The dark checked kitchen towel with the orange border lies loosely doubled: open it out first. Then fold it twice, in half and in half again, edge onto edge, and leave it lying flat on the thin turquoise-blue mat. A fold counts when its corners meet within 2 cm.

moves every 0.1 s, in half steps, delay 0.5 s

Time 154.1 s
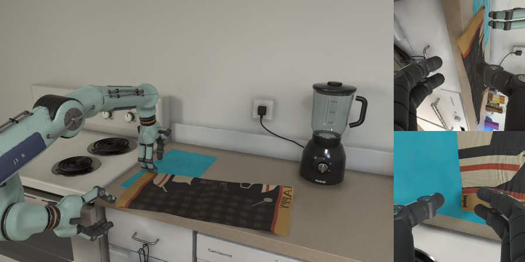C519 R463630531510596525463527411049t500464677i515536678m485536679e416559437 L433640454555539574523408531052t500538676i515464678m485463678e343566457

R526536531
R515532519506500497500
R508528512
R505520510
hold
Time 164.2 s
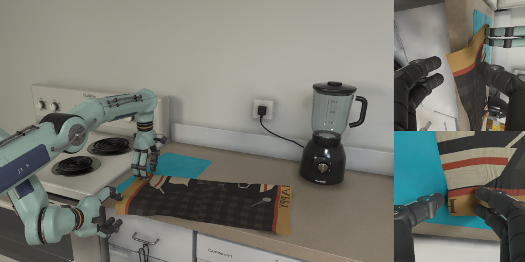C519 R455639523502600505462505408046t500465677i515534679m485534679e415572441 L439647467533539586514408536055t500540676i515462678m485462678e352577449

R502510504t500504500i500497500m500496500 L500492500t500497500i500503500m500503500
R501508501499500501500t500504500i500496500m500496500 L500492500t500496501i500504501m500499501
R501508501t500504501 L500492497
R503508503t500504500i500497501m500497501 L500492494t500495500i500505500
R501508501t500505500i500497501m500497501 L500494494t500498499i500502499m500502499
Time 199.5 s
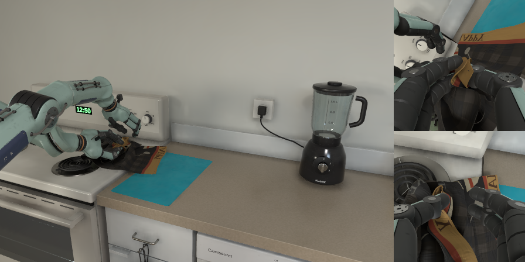C519 R428614572525576560595494469030t500473677i515525678m485525678e396559444 L422620542552534578539572443000t500510676i515496677m485494678e307557481

R569542441477494493500t500505500i500495500m500495500
R553550445486496495500t500505500i500495500m500495500
R539554451i500496500m500495500e536448463
R522556464497500500500t500504500i500495500m500495500e528464472
R512554481t500505498i500496499m500496499e516484485
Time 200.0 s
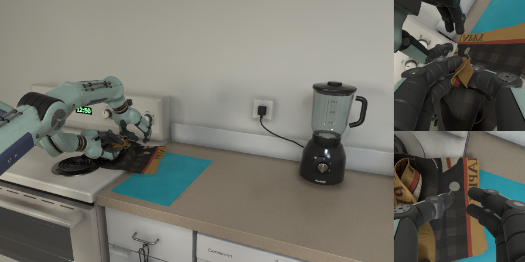C519 R446620558529585545595479479021t500478676i515521678m485521678e404560442 L422620542552534578539572443000t500510676i515496677m485494678e307558481

R504548496t500499500i500500501m500499500
R501540501t500501500i500499500m500499500
R501530501t500508497i500493497m500493497
R501524501t500499501i500499500m500501500
R502514504t500499500i500499500m500500501
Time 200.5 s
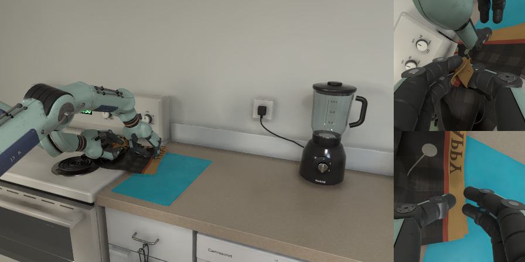C519 R455633547530587540595476482007t500485676i515514678m485514678e411554437 L422620542552534578539572443000t500510676i515496677m485494678e307558481

Rt500496502i500503502m500503502
Rt500497502m500503502
Rt500497502
Rm500504502
R503510500499500499500t500496502m500504502 L503504500
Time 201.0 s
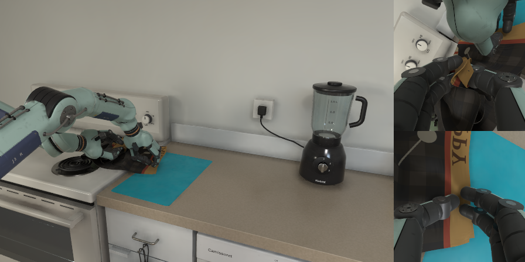C519 R455639546530587540595476482002t500487675i515512677m485511677e411556437 L422620542552534578539572443000t500510676i515496677m485494678e307558481

R507510493498502496500m500505502 L508504494
R512510484497504494500t500496502 L515504487500502500500
R521512473497506497500t500496502 L522504479
R528512463497506500500m500501500 L527504470500502500500
R535512456496508502500t500496501m500498499 L531504466500502500500
R536512452494508503500t500496501 L534504463e521500489
R537512450494510503500 L535504461499504501500e524502489
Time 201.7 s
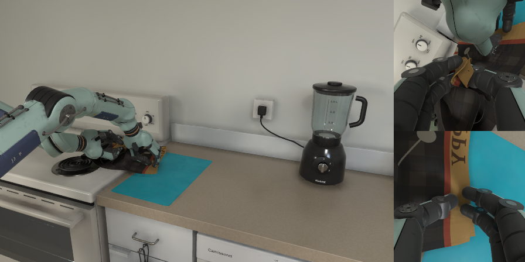C519 R455639545532586539595474481005t500486676i515513678m485514679e411554437 L423620541552534578539572443000t500510676i515496677m485494678e308558480

R539512449494510503500 L535504461
R539512449493510502500 L535502461500504500500
R539512449494510500500 L536502460
R537514450496510502500 L535504461500502500500
R539512449494510503500 L535504461500502500500
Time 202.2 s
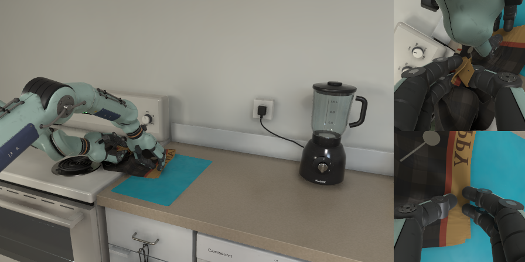C519 R462639535533587536594474476007t500485677i515513678m485514678e414547431 L430620532554534577538572442000t500510676i515496677m485494678e314558478

R539512449494508503500 L536504463500502500500
R539512449494508503500t500498501 L536504463500504500500e526504483
R539512449494510503500 L536504460e525506485
R537512450496510502500 L534506463
R533514454496508502500 L532504467500502500500
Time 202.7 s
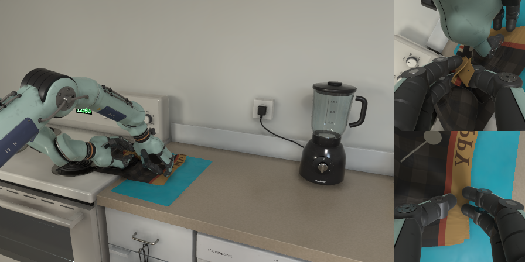C519 R470639523535588531592475469007t500484677i515513678m485514678e417542427 L438619522555534576536572441000t500510676i515496677m485494678e320558474

R530512457496508502500t500499501 L530504470
R527512465496506502500 L524504476500502500500
R520512475496504502500 L519504482500502500500
R512512487 L510504492
R507512495497502500500
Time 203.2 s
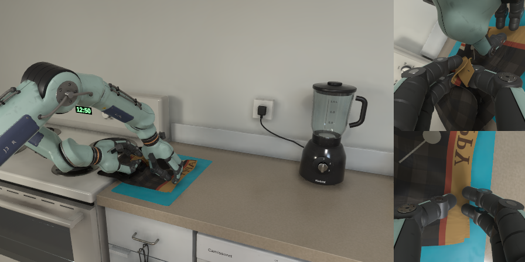C519 R480639509535590526590477462007t500484677i515513678m485514678e422537420 L448620510557534575535572440000t500510676i515496677m485494678e329561469

hold
hold
hold
R503492503t500495502i500502500m500501500e502490489
R503472506
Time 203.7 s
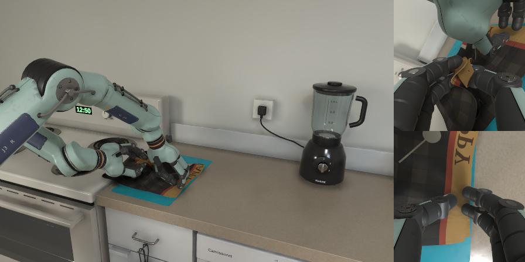C519 R485639502534591524588477459006t500485676i515513678m485514678e424536417 L452620505558534574534572440000t500510676i515496677m485494678e332561466

R505446515501500501500t500493501i500505500m500505500
R503434530507498504500t500501499i500501500m500501500
R507432555513496509500t500499499i500503500m500503500
R509440576520494513500t500502499i500501500m500501500
R502446591523492516500t500497499i500504500m500504500 L503504503
R489452595523492513500t500500499i500501500m500501500
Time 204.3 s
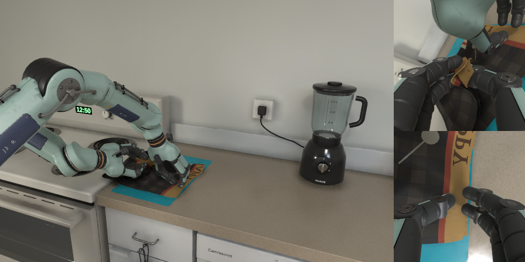C519 R485636502535591523588477459010t500482678i515515678m485515678e425535416 L452620505558534574534572440000t500510676i515496677m485494678e332561466

R466462594519496506500t500496500i500504500m500504500
R445476588514498499500t500499500i500501500m500501500
R434486575510500495500t500495500i500504500m500504500
R443492559t500493500i500507500m500507500
R468498536503500497500t500491500i500510500m500510500
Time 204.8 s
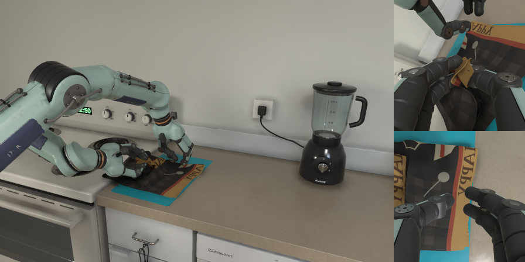C519 R485617519524589538592492461017t500480677i515519678m485519678e429541418 L452620505558534574534572440000t500510676i515496677m485494678e332561466

R489502515
Rm500504500
hold
hold
R506514503505500513500t500499500m500501500
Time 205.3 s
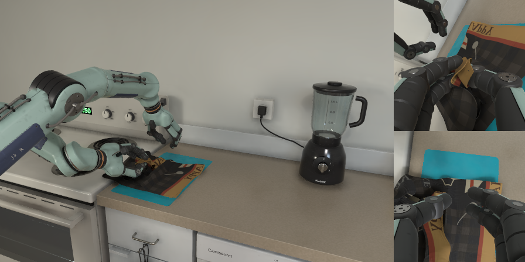C519 R471611538524586546592496461029t500473677i515525678m485525678e421545426 L452620505558534574534572440000t500510676i515496677m485494678e332561466

R510522501511500526500i500501500
R517528496516500539500t500499500
R517530496519498544500t500499500m500501500
R517532496519498547500t500499500
R515532498519498547500t500499500i500501500m500501500
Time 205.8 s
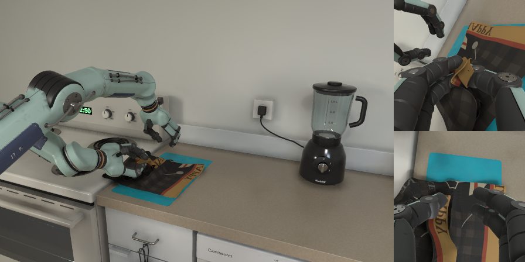C519 R471612539523585547592496461040t500468677i515531678m485530678e422545426 L452620505558534574534572440000t500510676i515496677m485494678e332561466

R514530499518498543500t500499500
R513524498514498535500
R508516500508498521500
R503508503503500508500
hold
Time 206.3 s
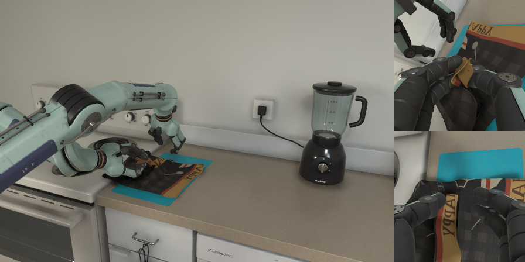C519 R473617538497582558588530463042t500467677i515532679m485531678e435553421 L452620505558534574534572440000t500510676i515496677m485494678e332561466

hold
hold
L504488501499500501500
L507472498496498504500
L511456494493498505500
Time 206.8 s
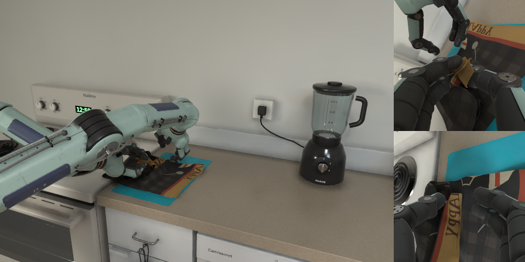C519 R475622537477572565578554468043t500466677i515532679m485532678e443565418 L452620505558534574534572440000t500510676i515496677m485494678e332561466

L514452494493498505500e501472484
L515450495493498505500e501474484
L514450496493498505500e503474481
L513454495493498505500e503476481
L510464495496498504500e503482484
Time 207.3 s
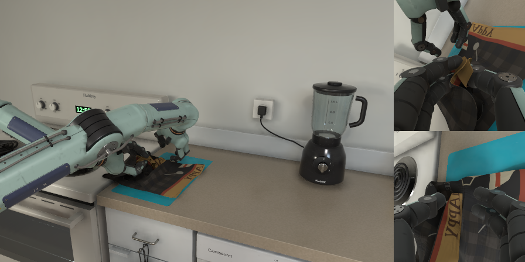C519 R475622537477572565578554468043t500466677i515532679m485532678e443565418 L453616504557536574533572439000t500510676i515496677m485494678e332558464

L507480498
hold
hold
hold
hold
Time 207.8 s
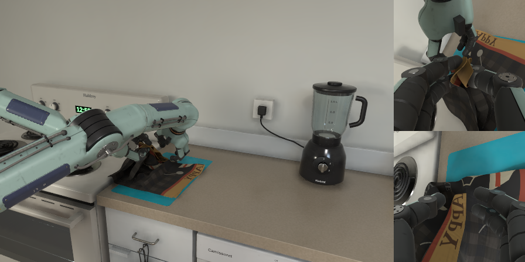C519 R475622537477572565578554468043t500466677i515532679m485532678e443565418 L456604503554542572532570436000t500510676i515496677m485494678e333553461

hold
hold
hold
hold
hold
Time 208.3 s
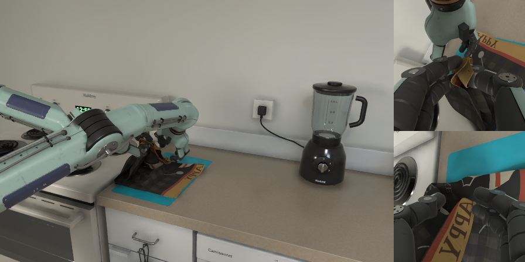C519 R475622537477572565578554468043t500466677i515532679m485532678e443565418 L457601502554543573531570435000t500510676i515496677m485494678e333553460

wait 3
R511504494500498508500t500498500i500502500m500503500 L500500503
R517508481502496515500t500499500i500501500m500501500 L500498503
R518518471501494520500t500496500i500504500m500504500 L503496503
R508526467502494521500t500499500i500501500m500501500 L501496501
R497530470501494523500t500496500i500504500m500504500 L500496503
R490530475500494521500t500496500i500505500m500505500 L500496503
R481526491501496514500t500496500
R472518504t500499500i500500499m500500499
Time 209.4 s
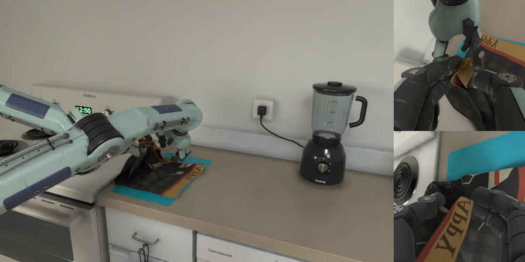C519 R476622535473570566575558469046t500465677i515533679m485534678e445568418 L457600502554543573531570435000t500510676i515496677m485494678e333552460

R465508512i500499500m500499500
R464506516t500502500i500498500m500498500
R468504517t500503500i500498500e504476487
R474502514t500510498i500493499m500493499
R486496509t500503500i500497500m500497500
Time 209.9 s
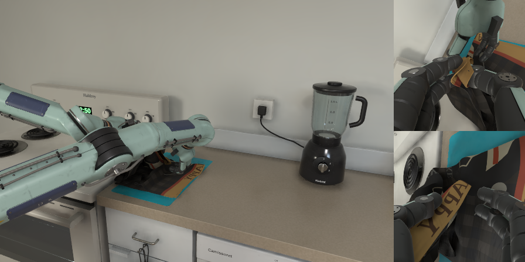C519 R473628528458563565565571473057t500460677i515539679m485539678e450573413 L457599502554543572531570435000t500510676i515496677m485494678e333552460

R495488506t500504500i500495500m500495500
R503486503i500499500m500499500
R506486503t500507499i500494499m500494499
R506490503t500501500i500499500m500499500
R506494503t500503500i500496500m500496500
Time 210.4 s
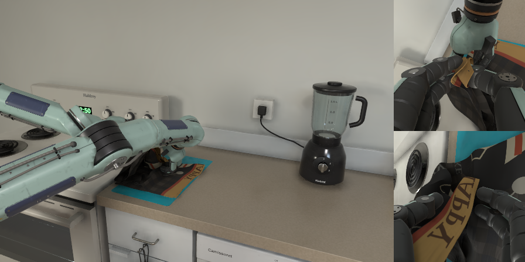C519 R465629531458563565565571473046t500466676i515534678m485535678e450569412 L457599502554543573531570435000t500510676i515496677m485494678e333552460

R506502500t500504501i500496501m500496501
R506506500
R506508503t500505500i500495500m500495500
R506508503t500505500i500494500m500494500
R506508503t500505500i500494500m500494500
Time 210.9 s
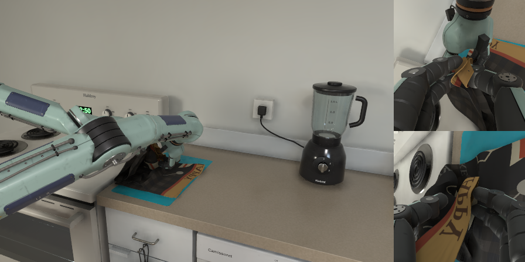C519 R465625531458563565565571473038t500470676i515530678m485530678e449567412 L457599502554543573531570435000t500510676i515496677m485494678e333552460

R507508501t500505500i500494500m500495500
R507508501t500505500i500494500m500494500
R507508501t500505499i500496499m500496499
R504508501t500514495i500489496m500489496
R504508501t500522490i500483493m500483493
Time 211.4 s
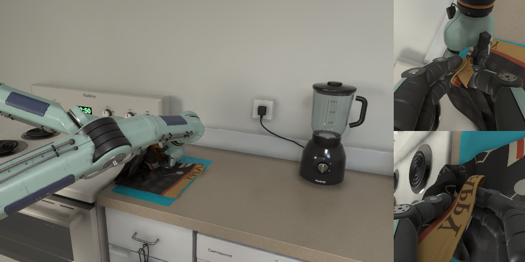C519 R466625530458563565565571473024t500477677i515523678m485523678e450568412 L457599502554543573531570435000t500510676i515496677m485494678e333552460

R504508501t500521490i500483493m500483493
R506508503
Ri500485494
Rm500487495
hold
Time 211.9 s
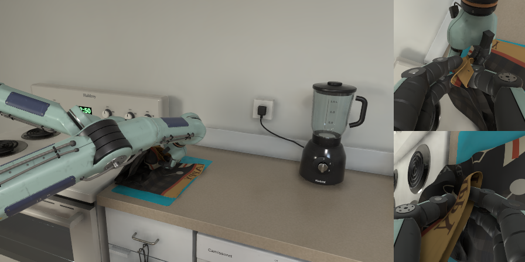C519 R467627530458563565565571473002t500489674i515513676m485513676e450569412 L457599502554543573531570435000t500510676i515496677m485494678e333552460

hold
Rm500487495
R503504503 L501504501
R512500505500502497500 L511516497500504506500
R520494508501502493500 L522530490502508510500
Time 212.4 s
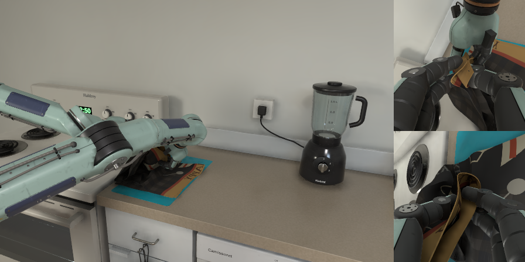C519 R468627530458563565565571473000t500490674i515513676m485511676e450570412 L457599502554543573531570435000t500510676i515496677m485494678e333552460

R527490509501504490500 L530542484504510514500
R532490510501504487500 L535550483505512518500
R534494510502506486500 L533550484505512518500
R534498510502506486500 L531552487505514518500
R534502507501506487500 L528552487506514517500
R533506505501504487500 L525552490506514517500
R531512507502504489500 L524554492505514518500
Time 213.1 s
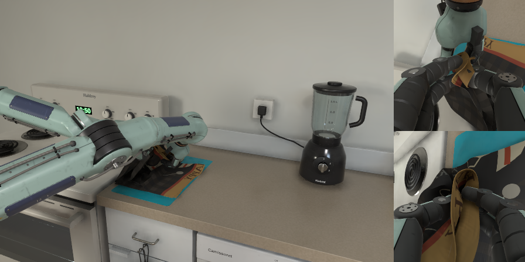C519 R472625530462565566568567472000t500490674i515512676m485511676e449569413 L462605500554546570522573435000t500510676i515496677m485494678e338556457

R530514506501504490500i500485494 L524552492505514518500
R527514506501504490500 L521546492505512515500e517530491
R523512505501504490500 L518538495505512513500
L510524498
hold
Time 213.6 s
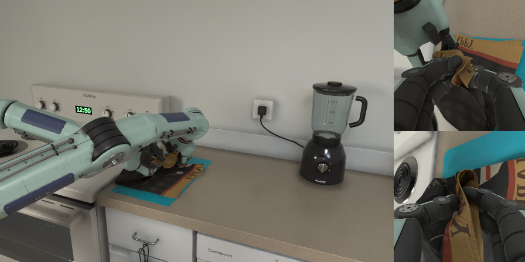C519 R480625531472568568574560470000t500490674i515512676m485511676e449568413 L468617496554551567504578438000t500510676i515496677m485494678e344563454

hold
L500502503
hold
R506506505 L503506503500502503500
R512510505500502500500 L507512498502504504500
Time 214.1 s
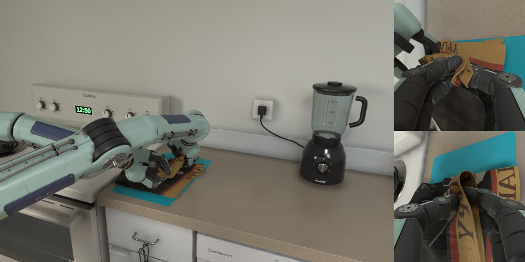C519 R486627532480569570578554469000t500490674i515512676m485511676e449569413 L473627494554555564488580441000t500510676i515496677m485494678e349571452

R517514505 L510518495502504504500
R520516502500502497500 L511522494502506507500
R523518502500502497500 L513522495503508508500
R524516503500502497500 L514522494503508508500
R524518506500502497500 L514524491502508507500
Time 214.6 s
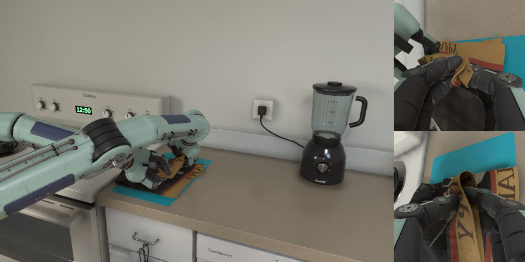C519 R486627532480569570578554469000t500490674i515512676m485511676e449569413 L473627494554555564487580442000t500510676i515496677m485494678e349571452

R523518505500504497500m500486494 L514524491500508508500
R522516506i500485494 L512524492500508508500
R520514505500502497500t500517492 L511522491502508507500
R513510506t500514493i500488495m500488495 L508516491
R506502508t500501498i500499498m500499498 L504512493
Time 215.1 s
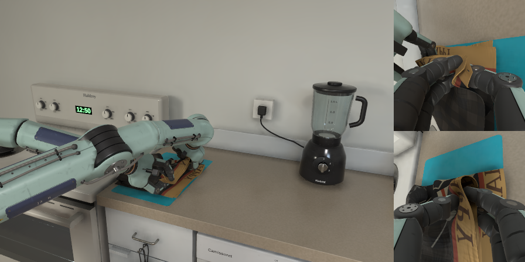C519 R492631532483569570578553467000t500490674i515512676m485512676e450573414 L476632493554556562479581445000t500510676i515496677m485494678e351575449

R499498510t500486502i500511501m500511500 L503506494499502501500
R496498510t500479504i500516502m500516502
R496500507t500480504i500515503m500515502 L501502501
R497500506t500490502m500508501
R497500506t500497501
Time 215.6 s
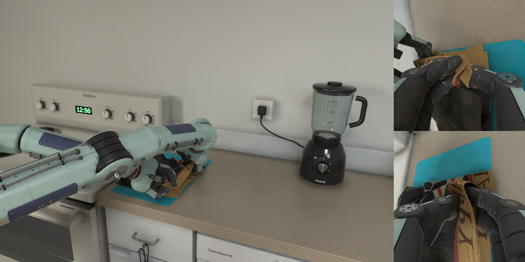C519 R496634532486569571578552466000t500491673i515512676m485513677e450578415 L478636492554558561472581448000t500510676i515496677m485494678e354579447

R497500506
R503500503
R511502497
R519502491
R523502486
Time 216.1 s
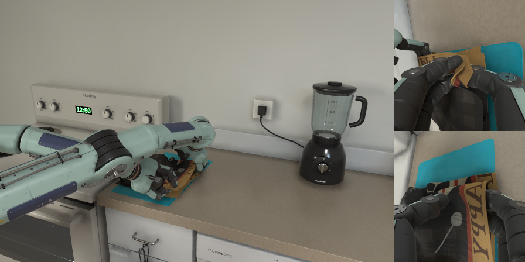C519 R494633533486569571579551466035t500470677i515527678m485528678e449577416 L478636491554559560471580448000t500510676i515496677m485494678e354579446

R528500484i500501500
R528500484
R529498486t500499500
R529496483i500501500
R530494482t500498500i500502500m500502500
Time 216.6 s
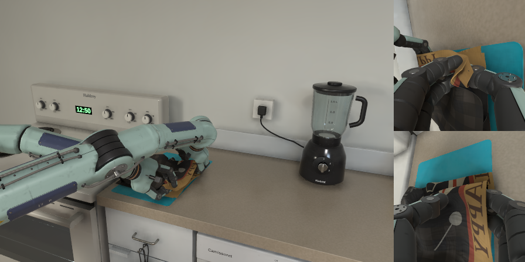C519 R497632530486569571579551466035t500471677i515527678m485528678e450577415 L478636491554559560471580448000t500510676i515496677m485494678e354579446

R534490477
R535484473t500498500i500503500m500503500
R537476466t500496500i500504500m500504500
R534464463t500498500i500503500m500502500
R524454462499498499500t500495500i500506500m500505500
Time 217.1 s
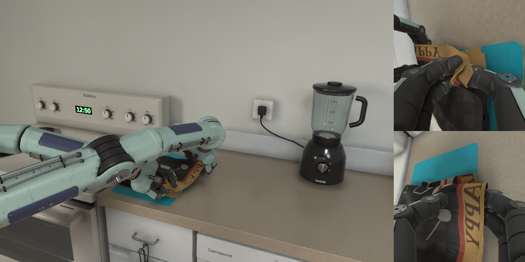C519 R504630525486569571579551466036t500470677i515528678m485528678e451580414 L478636491554559560471580448000t500510676i515496677m485494678e354579446

R510442463497494494500t500498500i500503500m500502500
R497432462497492492500t500495500i500506500m500506500
R487430467497492492500t500499500i500504500m500502500
R486436471497494492500t500496500i500507500m500506500
R491454481498496493500t500493500i500511500m500508500
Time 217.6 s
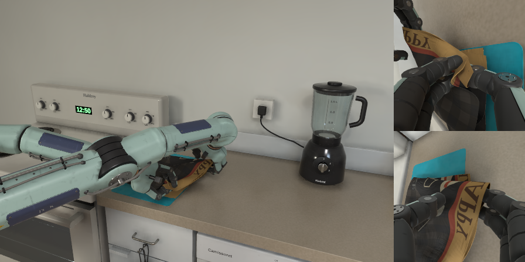C519 R511622515486569571579551466045t500466677i515533678m485533678e454576409 L478636491554559560471580448000t500510676i515496677m485494678e354579446

Rt500491499i500515499m500511499
R504492501t500493500i500514499m500509499
R506498505499498499500i500511499m500506499
Ri500508500m500502499
R506496503m500499499
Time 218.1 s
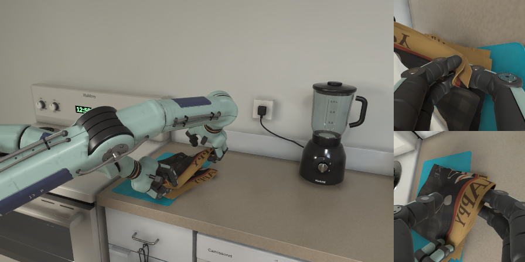C519 R508607506487572568584545469058t500460677i515538678m485542679e454556398 L479635491555558560472581448000t500510676i515495677m485494678e354579446

Ri500505500m500497499
Ri500503500m500495500
Rm500494500
Ri500502501m500494500
Rm500493500
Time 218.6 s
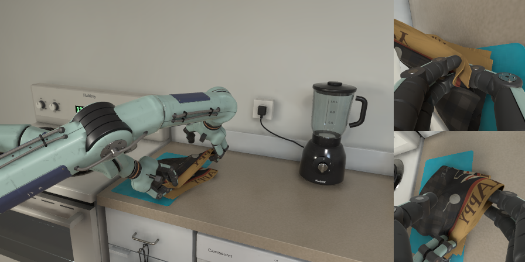C519 R507606506486572568584546469075t500453677i515549677m485552678e454556398 L479635491555558560472581448000t500510676i515494677m485494678e354579446

Ri500503500
Ri500503500m500494499
Rm500494499
Rm500494499
R507500507m500494499
R505506515498502493500
R505514524495504490500 L500510500
R503520532494506486500i500506500
R502526540494506486500m500495499 L501508499
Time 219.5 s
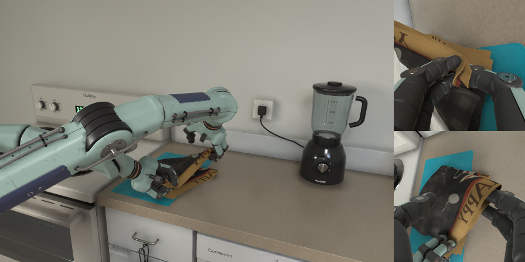C519 R508606506486572568584546469070t500453677i515545678m485547678e454556398 L479635491555558560472581448000t500510676i515494677m485494678e354579446

R499530540492508485500 L503508500
R498532541492508485500
R496534540491508483500 L503506500
R493538540492508485500m500496500e483494522
R492536536491508486500e483494519 L504506501
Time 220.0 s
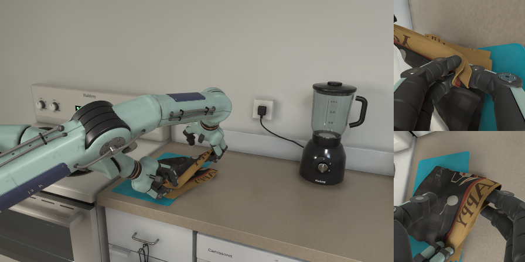C519 R508610511493575565585539465070t500453677i515545678m485545678e452557402 L479636491555558560472581448000t500510676i515495677m485494678e354579446

R492536533491508486500
R492536533491508486500m500497500 L503504500
R492538533491508486500i500504501 L504504501
R496538529492508485500m500498500
R496538526492508485500 L506502500
